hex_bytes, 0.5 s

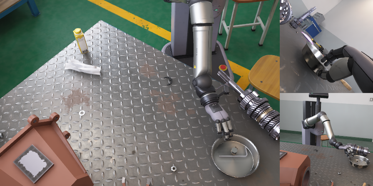R 223 890 458, 17 76 -62, 20 -65 -74, 19, tips 13 24 104, 20 55 105, 5 55 105, -8 34 55. Camera 930, -6 80 59, 100 8 0

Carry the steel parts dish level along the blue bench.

7F27BF893800800800C30800800800800800800800800800800800800
